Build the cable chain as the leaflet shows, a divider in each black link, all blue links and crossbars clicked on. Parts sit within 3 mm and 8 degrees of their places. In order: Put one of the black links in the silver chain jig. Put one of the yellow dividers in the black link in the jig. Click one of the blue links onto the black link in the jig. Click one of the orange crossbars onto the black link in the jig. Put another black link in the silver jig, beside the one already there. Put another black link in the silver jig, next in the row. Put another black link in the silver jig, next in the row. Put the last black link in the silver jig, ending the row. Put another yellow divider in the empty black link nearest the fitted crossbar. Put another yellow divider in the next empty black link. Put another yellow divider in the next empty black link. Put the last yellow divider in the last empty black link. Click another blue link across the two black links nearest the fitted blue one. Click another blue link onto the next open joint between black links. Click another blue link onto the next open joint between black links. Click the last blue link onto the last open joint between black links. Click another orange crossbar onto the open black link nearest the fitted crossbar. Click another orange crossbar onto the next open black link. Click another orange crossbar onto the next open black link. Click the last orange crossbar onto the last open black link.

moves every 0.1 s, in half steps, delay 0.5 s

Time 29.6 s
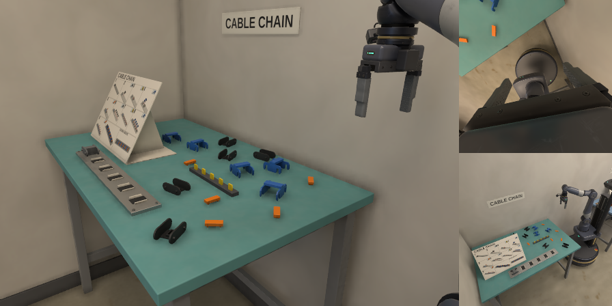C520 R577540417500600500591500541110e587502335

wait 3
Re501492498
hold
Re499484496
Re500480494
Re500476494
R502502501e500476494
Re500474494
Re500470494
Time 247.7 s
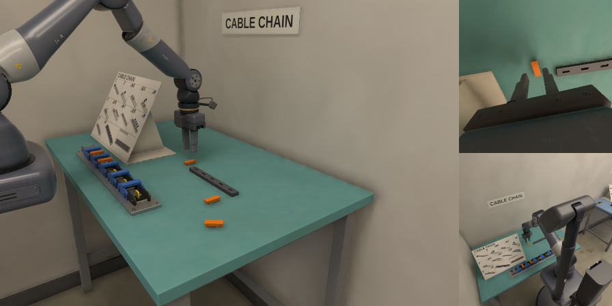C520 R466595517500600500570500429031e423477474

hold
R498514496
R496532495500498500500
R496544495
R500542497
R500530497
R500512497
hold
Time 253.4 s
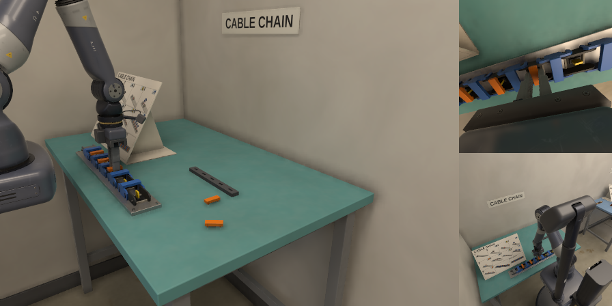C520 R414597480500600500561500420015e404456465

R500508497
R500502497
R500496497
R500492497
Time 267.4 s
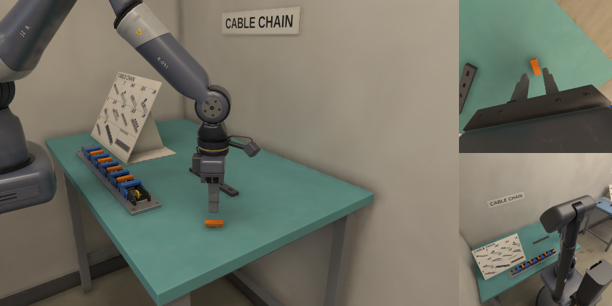C520 R492595419500600500500500400031e439470420

R501534498
R501544498
R498544499
R498530499
R500512500
R500504500
hold
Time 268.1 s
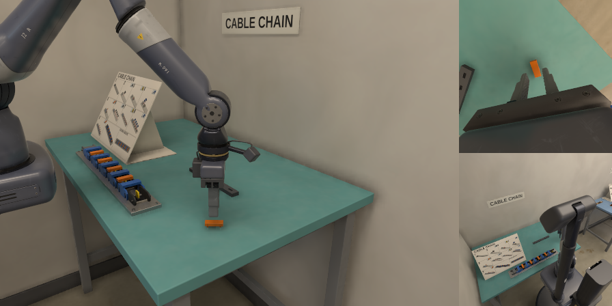C520 R492602419499600500500500400031e442474419

hold
R497498500500500500469
hold
hold
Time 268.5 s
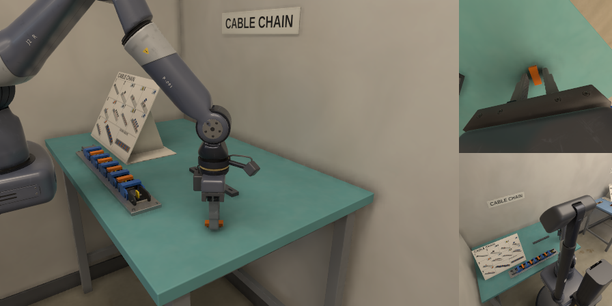C520 R492606419500600500500500400031e444477419

hold
hold
hold
R498496499
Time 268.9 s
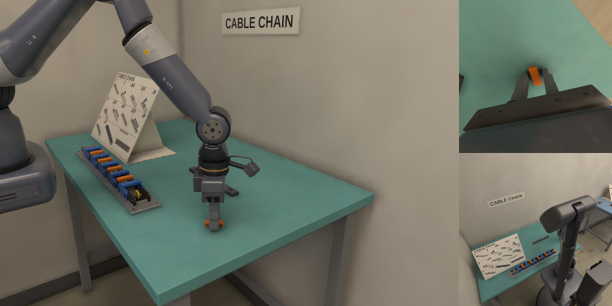C520 R492606419500600500500500400023e444477419

R498488499
R498476499
R500460500
R497448500500498500500
R485444506500494500500
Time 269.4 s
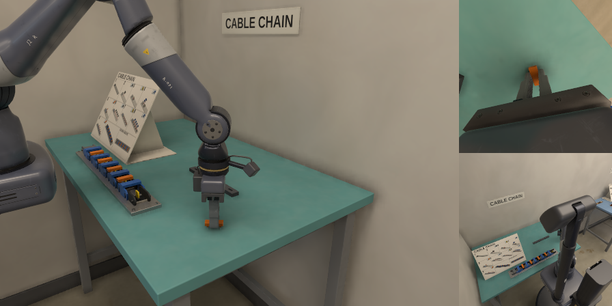C520 R492606419499600500500500400015e444477419

R472444514499488502500
R451458526498482503500
R431472536498476503500
R420484540498472503500
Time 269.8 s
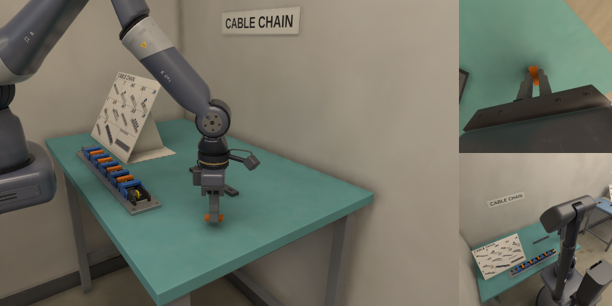C520 R492600419500600500500500400015e440472419

R415494544499470504500
R415498544499470504500
R415498544498468506500
R412500544500468507500
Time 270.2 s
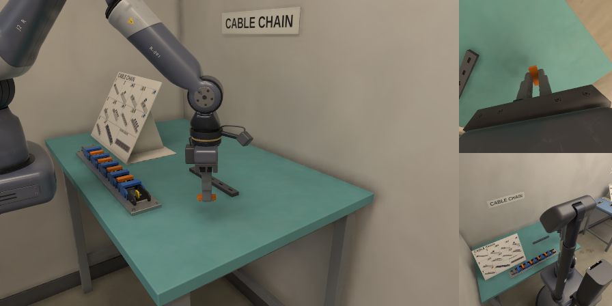C520 R482589424499600498514499401015e431462423

R414502545501470506500
R420506540499472504500
R428514536499474504500
R447522528501482506500
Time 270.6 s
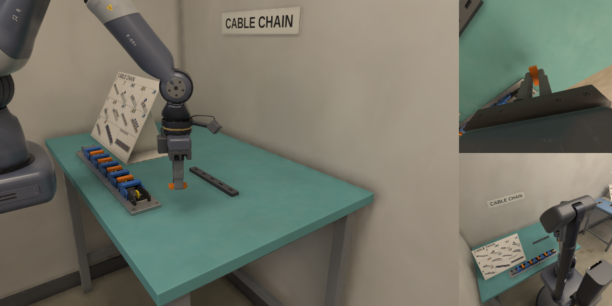C520 R463588434496600496537498407015e423456429

R469526514500490503500
R488522506502494501500
R496516502
R498510499
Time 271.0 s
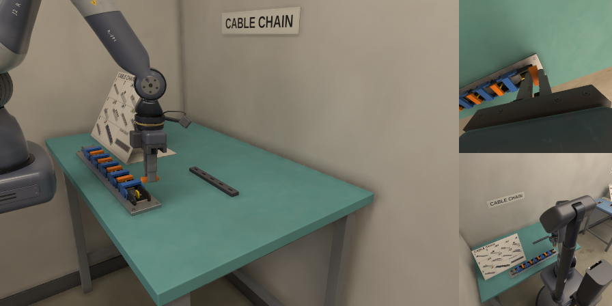C520 R445589443494600494557499418015e418453436

R498506499
hold
hold
hold
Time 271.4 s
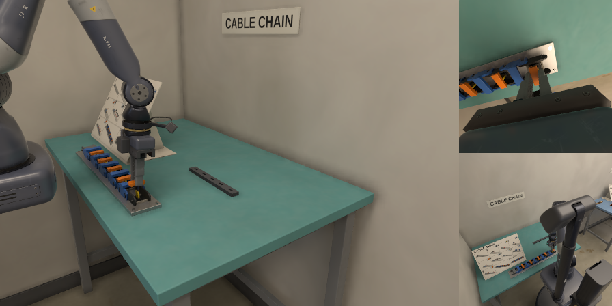C520 R441594445492600494561500421015e421455439

hold
hold
hold
hold
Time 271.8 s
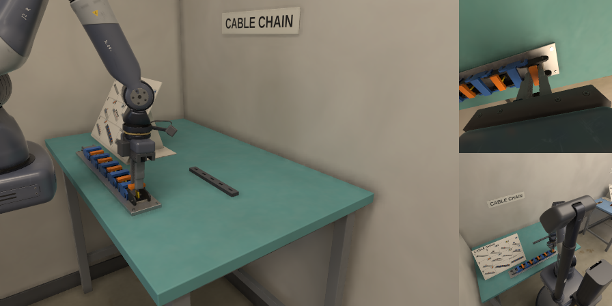C520 R441595445492600494561500421015e421456439

hold
R500502497
R500506497
R498508499
R500508500
R502506501
R505502504501502498500
R503502502506502492500
R500504500511500486500
R500506500508498489500
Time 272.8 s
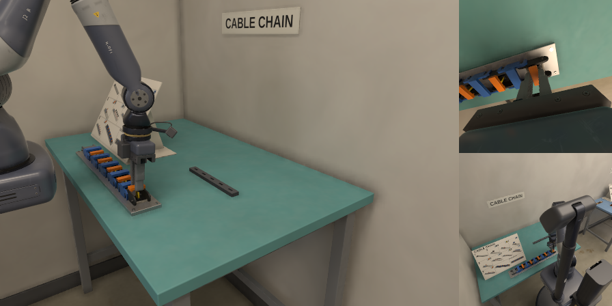C520 R441597445492600494561500421015e423457440

R500508497504500495500
R500512497
R500516497
R498516499
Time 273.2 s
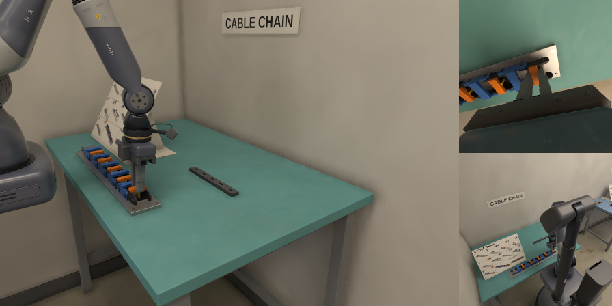C520 R441598445496600497560500420015e423457439

hold
hold
R498508499
R498502499
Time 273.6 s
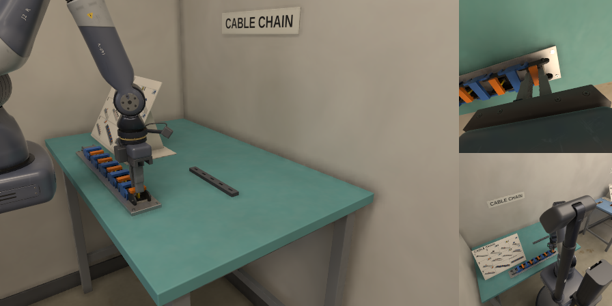C520 R441598445500600500560500420015e423457439

R498496499
R498494499
R501494498
hold
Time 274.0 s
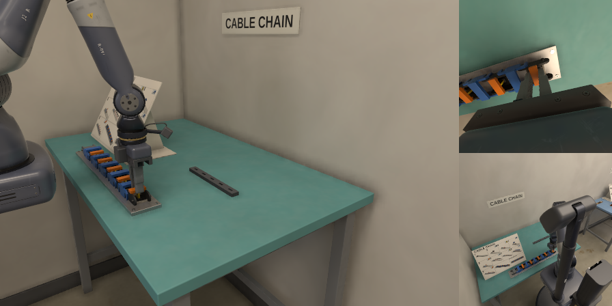C520 R441598445500600500560500420015e423457439

hold
R500498500
R498500499500500500516
R498502499
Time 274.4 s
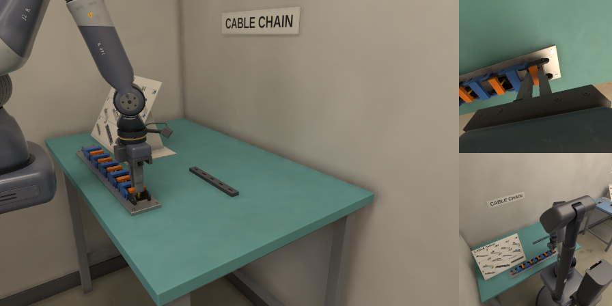C520 R441598445500600500560500420015e422456438

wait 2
R500496500
R500486500
R498476499
R498462499
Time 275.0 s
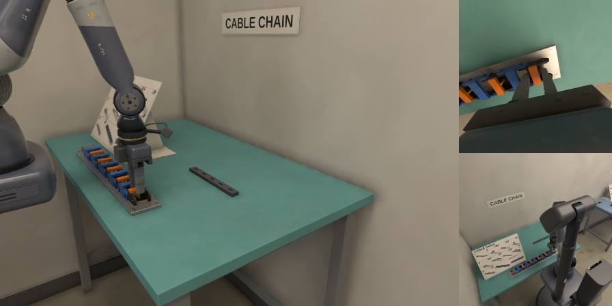C520 R441598445500600500560500420031e423457439

R498446499500500500539
R498424499
R498412499
R500416500
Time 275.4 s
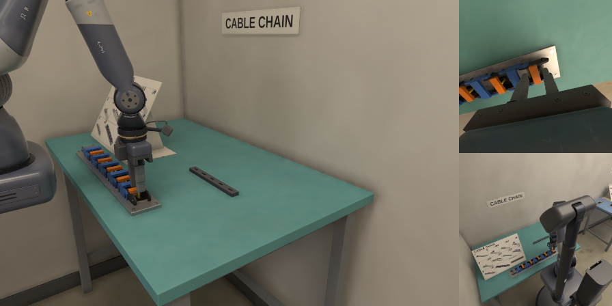C520 R441594445500600500560500420031e420455438

R500430500
R501448498
R501470498
R500486500
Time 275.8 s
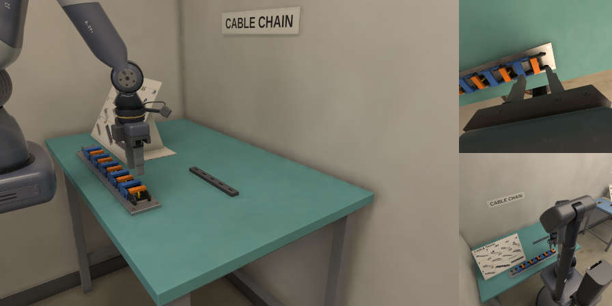C520 R441579445500600500560500420052e404445433

hold
hold
hold
hold
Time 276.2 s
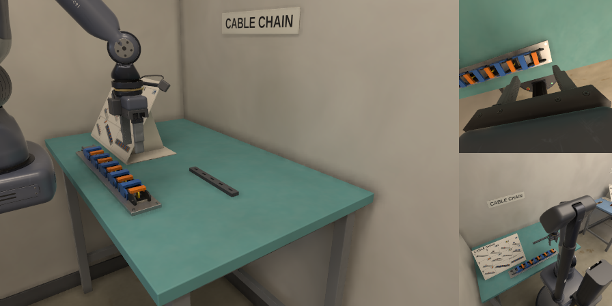C520 R441567445500600500560500420070e393441429

hold
R501500498
hold
R500500500
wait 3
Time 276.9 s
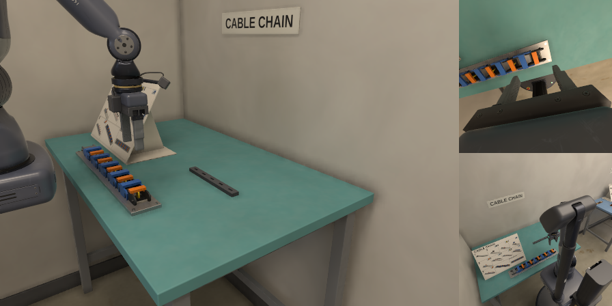C520 R441567445500600500560500420070e393441429

hold
hold
hold
hold
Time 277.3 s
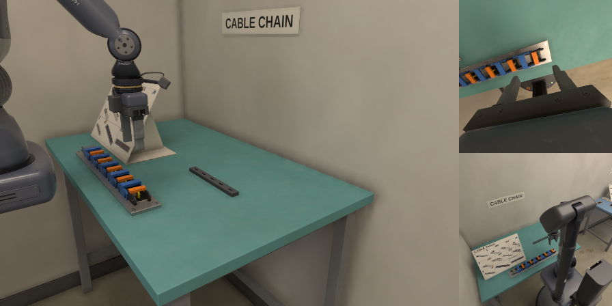C520 R441567445500600500560500420070e393441429

hold
hold
hold
hold
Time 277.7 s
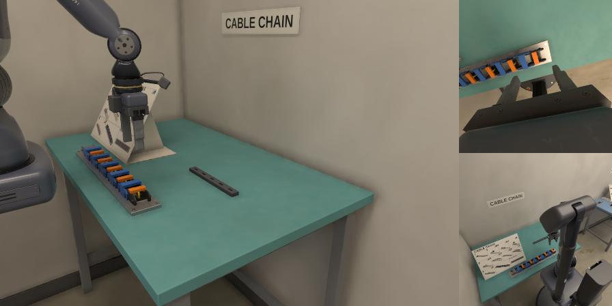C520 R441567445500600500560500420070e393441429

done
